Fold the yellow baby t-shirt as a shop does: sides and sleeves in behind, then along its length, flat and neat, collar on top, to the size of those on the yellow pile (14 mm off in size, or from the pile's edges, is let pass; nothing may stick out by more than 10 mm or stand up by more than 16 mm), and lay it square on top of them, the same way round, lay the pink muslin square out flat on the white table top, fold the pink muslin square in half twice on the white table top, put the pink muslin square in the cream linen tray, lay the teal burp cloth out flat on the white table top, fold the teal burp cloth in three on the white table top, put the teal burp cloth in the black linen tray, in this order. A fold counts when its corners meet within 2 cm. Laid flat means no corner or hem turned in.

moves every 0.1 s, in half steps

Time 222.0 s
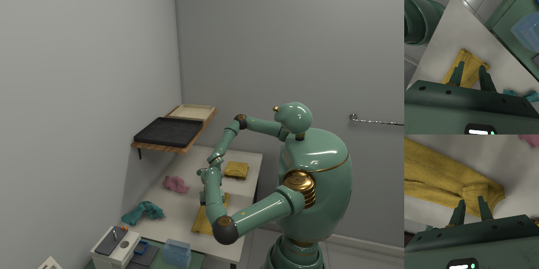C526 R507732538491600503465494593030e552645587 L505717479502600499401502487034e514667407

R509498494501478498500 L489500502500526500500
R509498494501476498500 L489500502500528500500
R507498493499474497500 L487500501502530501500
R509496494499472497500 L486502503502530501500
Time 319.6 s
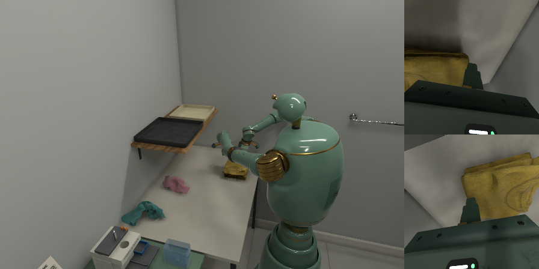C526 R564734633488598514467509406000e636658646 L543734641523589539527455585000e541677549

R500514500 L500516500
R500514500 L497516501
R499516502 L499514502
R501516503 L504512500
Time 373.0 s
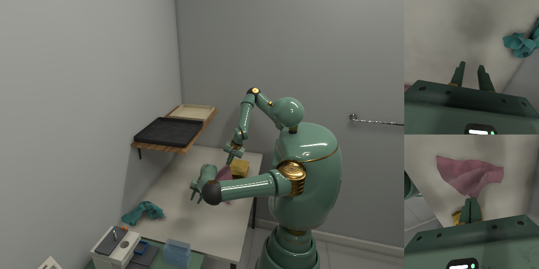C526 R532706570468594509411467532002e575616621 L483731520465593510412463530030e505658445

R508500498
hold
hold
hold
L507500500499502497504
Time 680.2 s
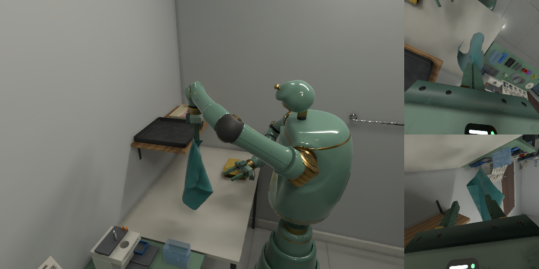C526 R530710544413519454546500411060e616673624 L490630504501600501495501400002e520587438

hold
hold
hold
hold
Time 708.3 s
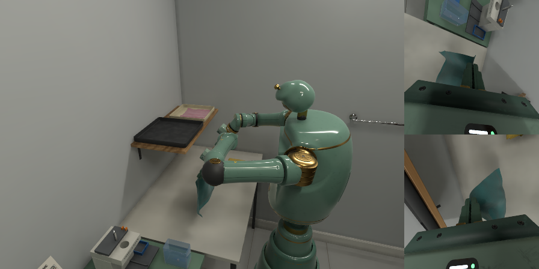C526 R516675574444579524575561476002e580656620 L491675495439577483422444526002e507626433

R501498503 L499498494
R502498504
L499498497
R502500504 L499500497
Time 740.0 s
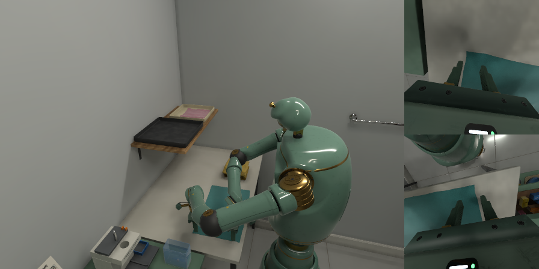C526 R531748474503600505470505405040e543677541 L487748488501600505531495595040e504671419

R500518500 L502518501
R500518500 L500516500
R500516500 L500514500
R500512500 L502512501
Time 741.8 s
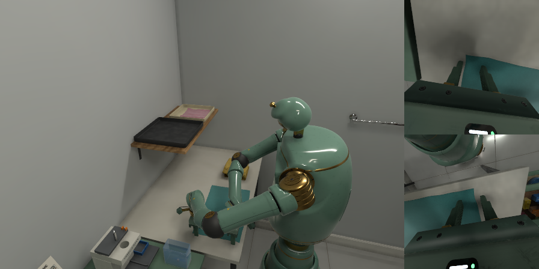C526 R531754474502600504470504405040e545681540 L487754488500600504531496595040e505675421

R501506503501500498495 L500506500501500498495
R502506504 L501504503
R503506507504500498495 L502504508506500499494
R503506509 L502504511
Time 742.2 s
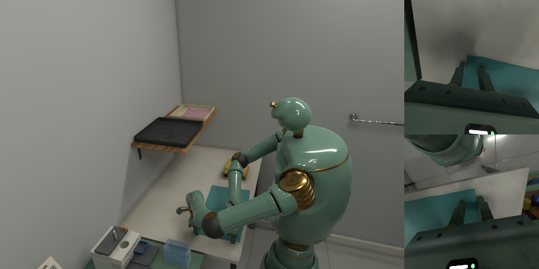C526 R531754474503600504470505405031e545681540 L487754488500600505531495595030e505675421

R502506511504500498494 L504504512506502499495
R504506512506500499500
R504504512506500499495 L504504512504500498495
R503506514 L506504513504500498500
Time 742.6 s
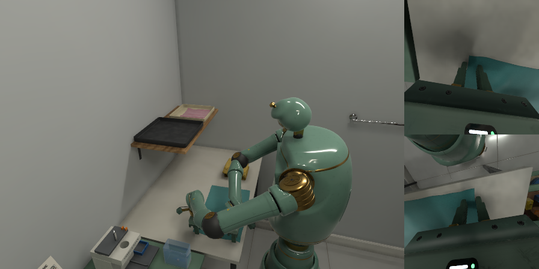C526 R532754475503600506470507405021e545681540 L487754489501600506531494595022e505675421

R503506514504500498495 L506504513506500499495
R503506514 L506504513
R504506512506500499495 L502502511506502499495
R503506514507500497500 L504504512
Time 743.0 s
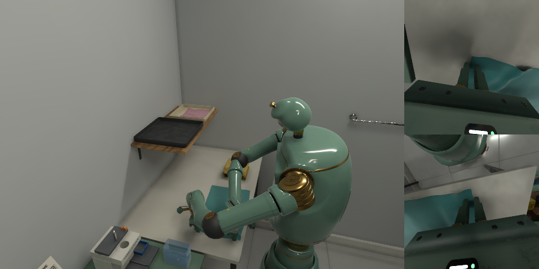C526 R532754476503600507469508405013e545681540 L488754491502600508532491595013e505675421

R502506511506500499496 L502504508504500498496
R502506511506500499500 L503504507
R503506509504498498497 L503504507503500499497
R502504508 L503504509504500500500
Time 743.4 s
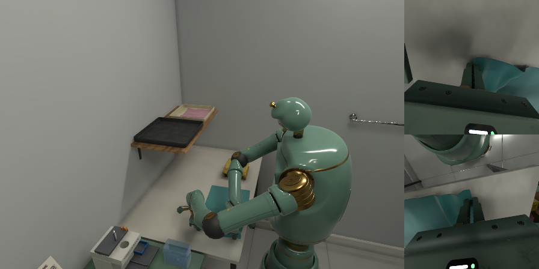C526 R533754478505599510470511405008e544680540 L488754492502599510531490594002e506676421

R502506508503500499500 L503504507503500499497
hold
R501506503500500500497
hold
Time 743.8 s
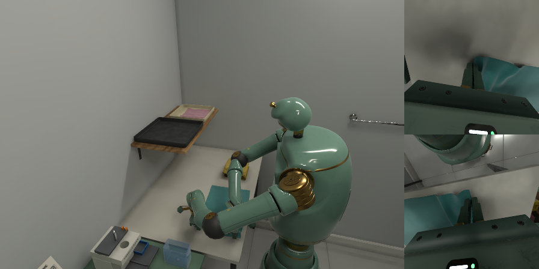C526 R533754478504599511470511405006e544680540 L488754492502599511531489594001e506676421

hold
L501506498
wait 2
R501508503497500501503 L499506497496500500514
R500508500489502502500 L499506494489500502507
R500504500483502504504 L498504492483500504511
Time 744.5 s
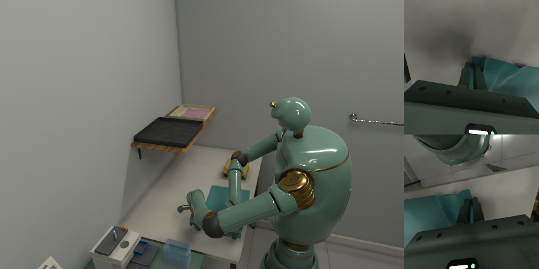C526 R533754478504599509470510405008e544681542 L488754492502600510531490594009e505676423

R499502497482500505500 L497502491481500504500
R499502497485500505500 L498502492485500505500
L500504496491500503500
R499504497 L499504494
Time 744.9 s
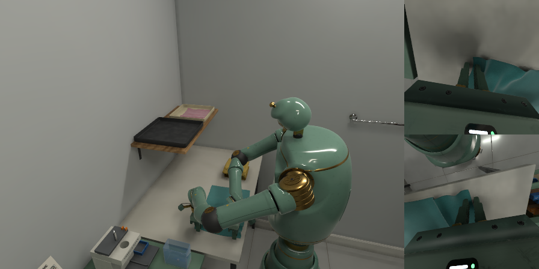C526 R533754478501600498469498405012e546682548 L488754491499600499532502595012e505674427

R498504492 L498504489
R496504488 L495504485
R497502486 L496504483
R497502486 L496504483
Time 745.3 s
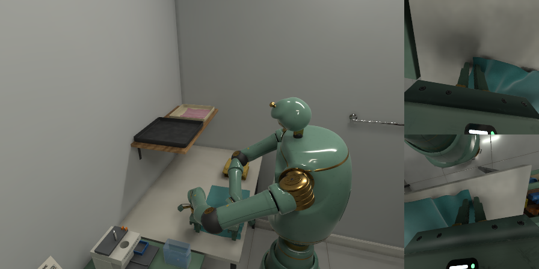C526 R532754476501600498469498405012e545682545 L487754489498600498531502595012e505674425

R497502486 L495504485
R497502486 L495504485
R497502486 L496504483
R497504486 L496504483
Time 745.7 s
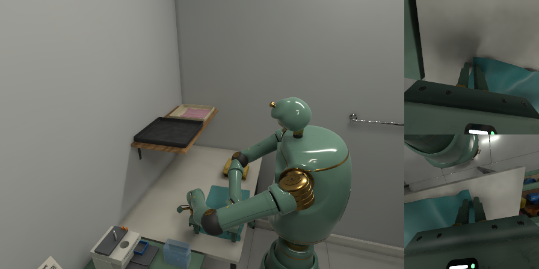C526 R531754474501600498469498405012e545683543 L487754487498600498531502595012e505674423

R497502486 L496504483
R496502488 L497504486
R496502488 L497504486
R498502489 L497504486
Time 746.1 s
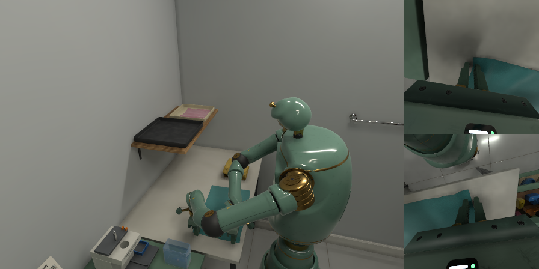C526 R530754471501600498469498405012e546683540 L486754485498600498531502595012e505674421

hold
hold
hold
R501498498500498500500 L501498498501500498500
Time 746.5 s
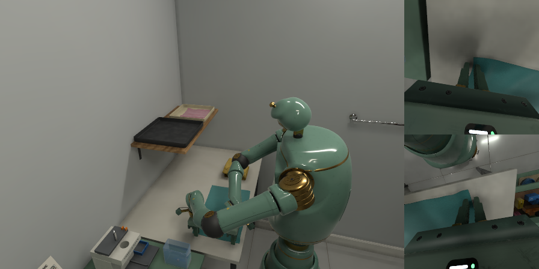C526 R530754470501600498469498405012e546683539 L486754484499600498531502595012e505674420

R499494497503498499500 L502494497503500499500
R499490497 L501492498503500499500
R502490501503500499508 L500490500503500499508
R502494504503500499500 L501494503
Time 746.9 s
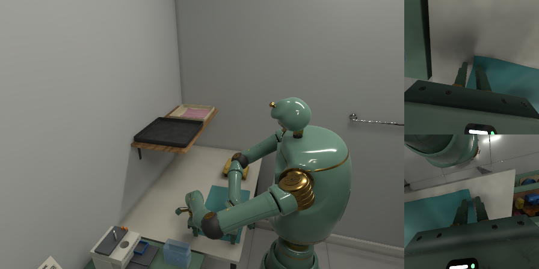C526 R530752470501600500470500405020e545681539 L486753483499600500531500595020e505673418

R501498506502500501511 L504498505500500500509
R503498509500500500500 L506498509
R504498512500500500508 L507498512500500500508
R503500509 L504500512
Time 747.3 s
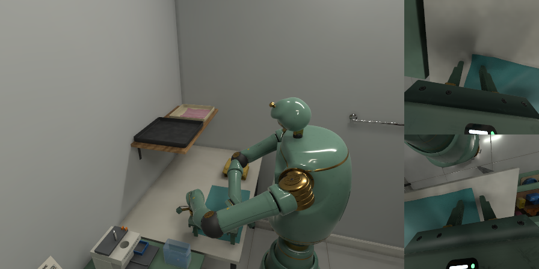C526 R531752472501600500470501405037e545681540 L487753485499600500531500595037e505673420

R503502507 L503500509
R502502504 L502500504
R502504501 L500502500
R500506500 L500506500
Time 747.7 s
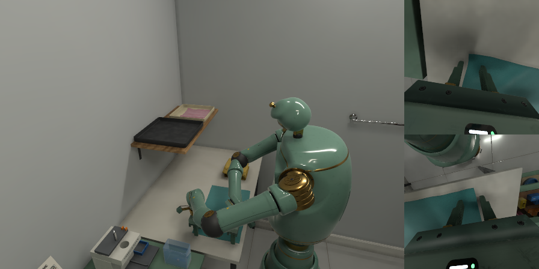C526 R531753473501600500470501405037e545681541 L487753486499600500532500595037e505674421

R501508498 L500508500
R501506498 L501508498
R502506501 L503506499
hold
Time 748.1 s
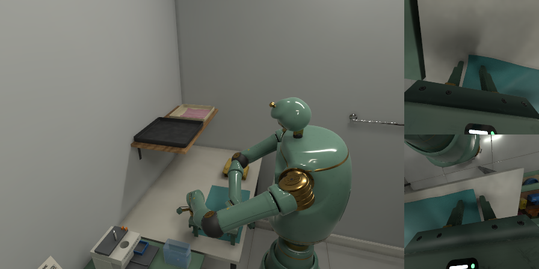C526 R531754473501600500470501405037e545682541 L487754486499600500531500595037e505674421

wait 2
L501504498
R500504500
L501506498
hold
R500506500
hold
R501506503500500500496 L502506501500500500496
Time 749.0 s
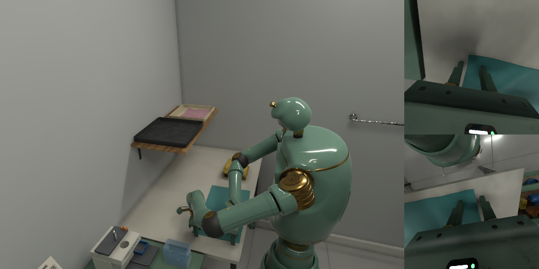C526 R531754473501600501470501405037e545682540 L487754486499600501531499595037e505675421

R502504504 L503506502
R502504504499502497496 L502506504500500500495
R501506506 L502506504500500500496
R501506506500500500495 L502504504498500499495
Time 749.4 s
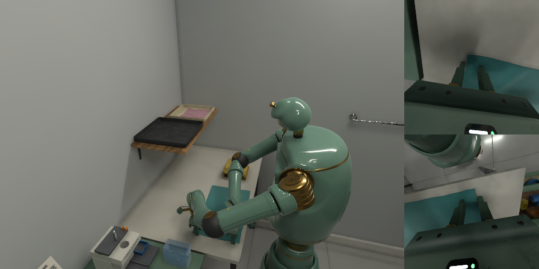C526 R531754473503600501470502405029e545682541 L487754487499600502531498595028e505675421

R503504507 L503506502498500499495
R503506507500500500495 L502506504500502500495
R503506507 L502506504500502500495
R501504506500500500495 L504506505
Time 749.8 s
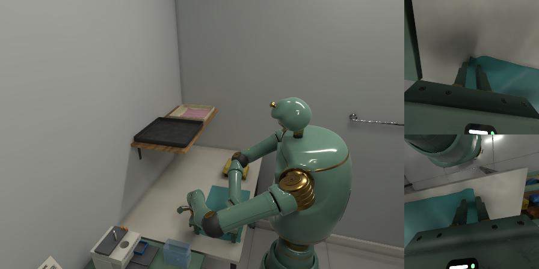C526 R532754474502600501470502405020e545682542 L487754488499600502532498595020e505675422

R500506507 L504504505500500500495
R501506506
R501504506503500499500
R500500500500500500500 L500500500
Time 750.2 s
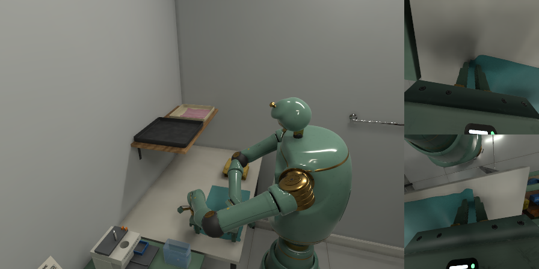C526 R532754475502600502470502405016e545682542 L488754488499600502532498595016e505675422

hold
R500500500498500499504
R500500500500500500500 L500500500500500500505
R500500500500500500497
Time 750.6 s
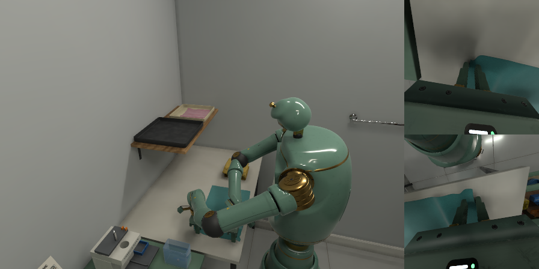C526 R531754475502600501470502405020e545682542 L488754488499600502532498595020e505675422

L502500501500500500497
L502500501
hold
hold
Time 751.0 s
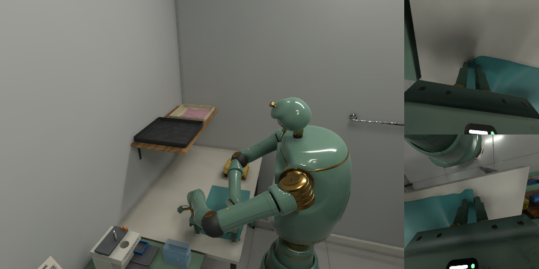C526 R531754475502600501470502405017e545682542 L488754488499600502532498595017e505675422

R501502498500500500503 L500502500500500500497
R501504498 L500504500500500500508
R500506500
L500506500
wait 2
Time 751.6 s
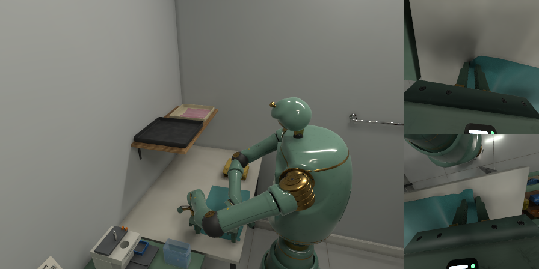C526 R531754475502600501470502405020e545682542 L488754488499600502532498595015e505675422

L500508500
hold
R502506501500500500495 L502506501500500500497
R504506505502500501500
R503506507502500501495 L501506503500498500496
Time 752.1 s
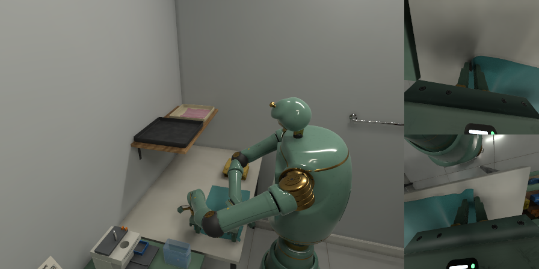C526 R532754475502600502470502405013e545682542 L488754489499600503532498595008e505675422

R503506507 L501506503
R503506507502502501496 L502508504501500498497
R503506507 L502506504
R503506507501500498500 L502506504503500499504
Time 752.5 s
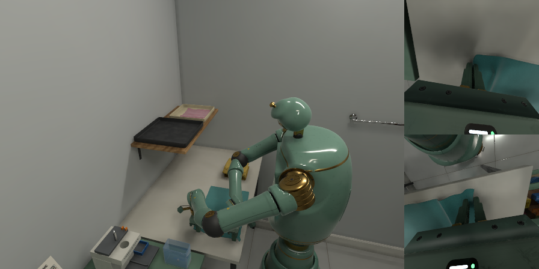C526 R532754476501600503469503405012e545682543 L488754489500600503532497595002e505675422

R503506507
R501506506503500499496 L501506503500500500497
R501506506503500499500 L501506503500500500500
R502506504501500498504
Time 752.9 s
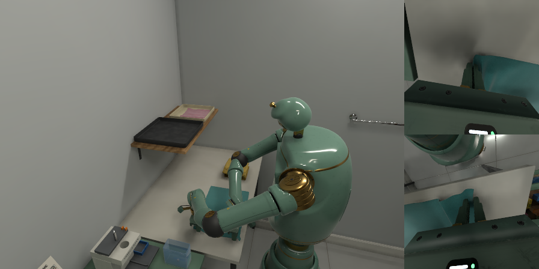C526 R532754476501600504470504405011e545681542 L488754490500600504532496595002e505675422

R501506503501500498500
L502508501
L502508501501500498504
hold
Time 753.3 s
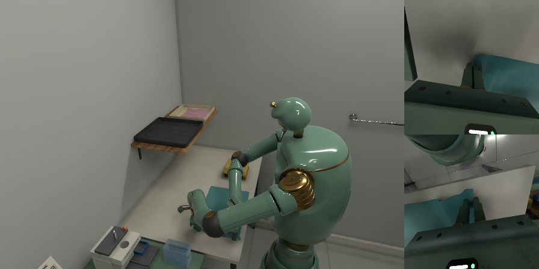C526 R532754476502600504470504405011e545681542 L488754490500600504532496595002e505676422

L500508500
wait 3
R502504504 L500504500
R502502504498500499500 L500502500499498502500
R502498504 L500498500
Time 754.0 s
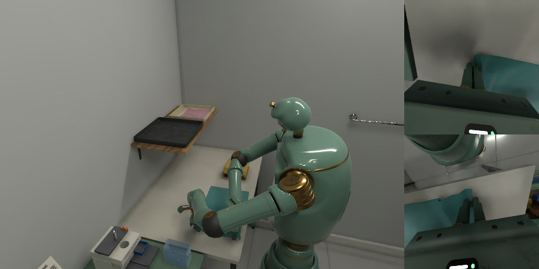C526 R532754477502600503470504405010e545681543 L488754490500600504531496595002e505675422

R503496502497500498500 L500494500497500501500
R502494504497500498504 L499490502497500501500
R504490505 L500486504496500502500
R504484505497500501497 L503482507
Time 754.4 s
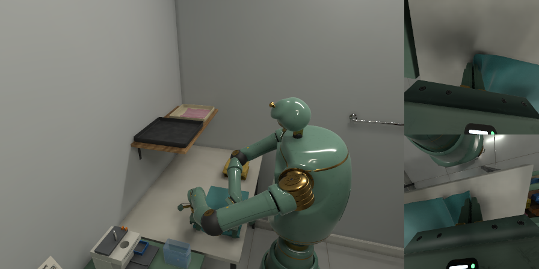C526 R532752477503600502470502405004e544681545 L488752490499600502531498595002e505674423

R503480507 L505480508497500501500
R503480509497500501500 L505480508497500501500
R503482509 L503482509497500501500
R505486508499500502500 L503484509497500501500
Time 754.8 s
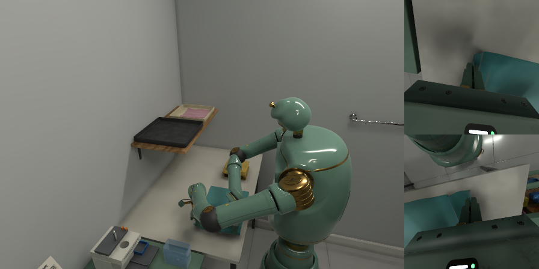C526 R533748479502600500470500405002e544678548 L489748492498600500531500595002e504672425

R503488507499500502504 L503488507
L502492504
hold
hold
hold
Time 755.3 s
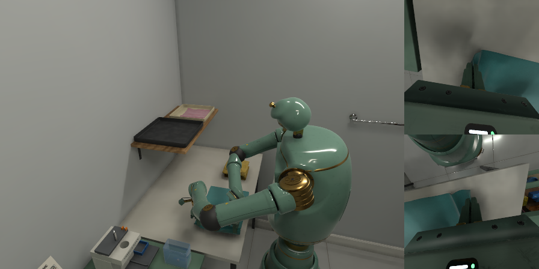C526 R533747480501600499470500405002e543678550 L489747493498600500531501595002e503671426

hold
hold
R502484501 L502488501
R502470501 L503474502
R502462501 L502464504
